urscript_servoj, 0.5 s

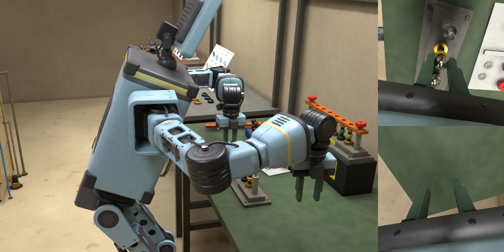R joints 112 79 -79 101 -88 101 -65, 435 -487 181, 0 1 -100, 100 -6 0, 38. L joints 109 26 -88 125 87 -92 15, 350 65 105, 0 1 -100, 99 11 0, 23. Torso joints 440. Base. Camera -1 -1346 731, 12 93 -36, 99 -13 0
servoj([1.9603, 1.3829, -1.3709, 1.7647, -1.5291, 1.7553, -1.1277]) # right
rq_move(167) # right
servoj([1.8999, 0.4581, -1.5414, 2.1759, 1.5173, -1.6106, 0.2555]) # left
rq_move(202) # left
set_torso([0.440])
set_base([0.000, 0.000, 0.0000])

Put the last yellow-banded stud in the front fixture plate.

servoj([1.8833, 0.4587, -1.5561, 2.1744, 1.4926, -1.6007, 0.2538]) # left
rq_move(174) # left
